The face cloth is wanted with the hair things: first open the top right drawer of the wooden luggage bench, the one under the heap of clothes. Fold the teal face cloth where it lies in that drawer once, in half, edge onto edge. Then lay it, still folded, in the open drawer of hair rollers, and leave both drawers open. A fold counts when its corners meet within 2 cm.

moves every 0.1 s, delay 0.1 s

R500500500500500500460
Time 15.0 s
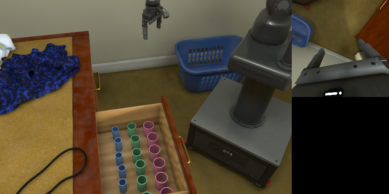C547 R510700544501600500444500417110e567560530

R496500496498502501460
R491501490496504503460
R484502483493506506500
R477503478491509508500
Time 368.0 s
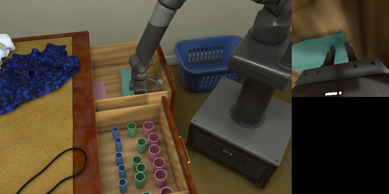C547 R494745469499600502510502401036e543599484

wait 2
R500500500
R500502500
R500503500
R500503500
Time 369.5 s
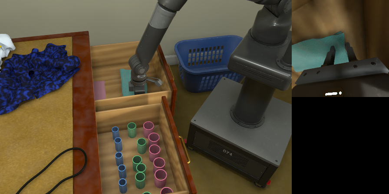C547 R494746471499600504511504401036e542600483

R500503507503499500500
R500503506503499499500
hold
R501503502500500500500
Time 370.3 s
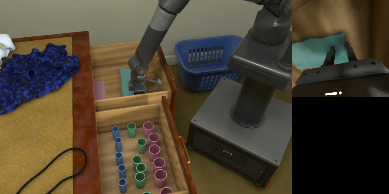C547 R494747473499600509512509401036e543601480

hold
hold
R501504500500500499496
hold
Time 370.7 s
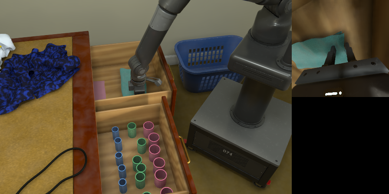C547 R493747474499600510512510401029e543601480

R501503499499500500496
hold
R501504498499500500496
hold
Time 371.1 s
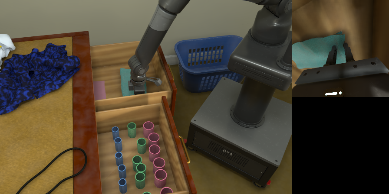C547 R493747474499600510512510401022e543601480

R501503498499499499496
hold
R501504499499500500496
hold
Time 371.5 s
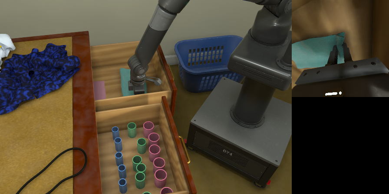C547 R493747474499600510512510401019e543601480

R501503498499500500496
hold
R502504499500500499496
hold
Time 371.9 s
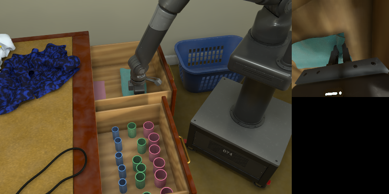C547 R493746474499600509512509401013e543601480

R502503499499500500496
R501503499499500500500
R501504499
hold
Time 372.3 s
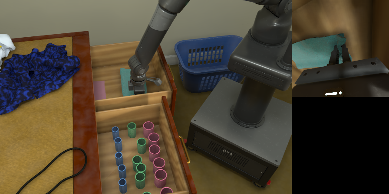C547 R493746474499600509512509401013e543601480

hold
R501503499500500500504
hold
hold
hold
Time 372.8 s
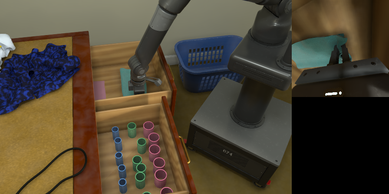C547 R493746473499600510512510401012e543601480

R501502499
hold
R501503499499500499504
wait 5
R501497500500499500500
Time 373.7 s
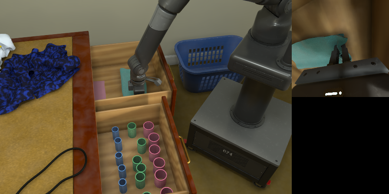C547 R493746473499600509512509401011e543601480

R501494501
R500492501499499501500
R500489502
R500484503498499500500
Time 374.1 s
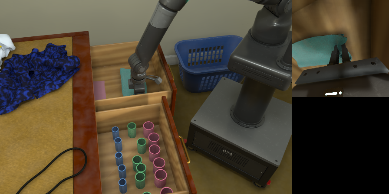C547 R493744474498600509513509401011e544599481

R499481504498498499500
R499481504498498499500
R499484503498498500500
R499490502
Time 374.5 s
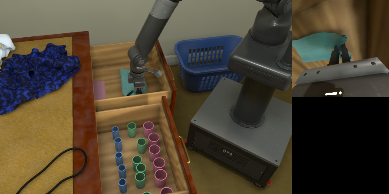C547 R493736475499600506515506401011e545592485

hold
hold
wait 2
R500488500499500499500
R500476499498500499500
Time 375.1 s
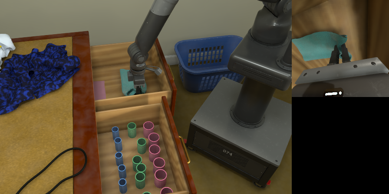C547 R493735476499600505516505401011e545590487

R499466498498500499500
R500462497498500499500
R500459493497499499500
R501460489
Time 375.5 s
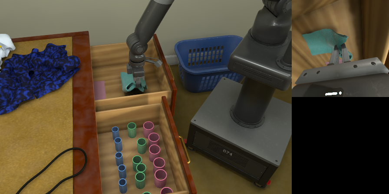C547 R493724475500600503516503401011e549581491

R501462485
R501463481
R501464479
R502466476500499500500
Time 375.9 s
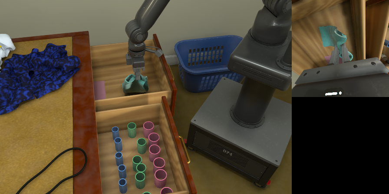C547 R493705469500600500517500401011e556571491

R503469473
R503473471
R504479469
R504485467
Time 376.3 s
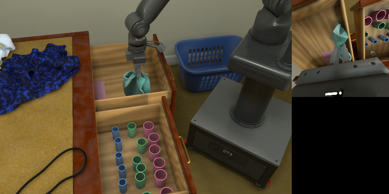C547 R494692457500600500517500402011e563565487

R505491467
R504495466499499500500
R505498466
R505500465
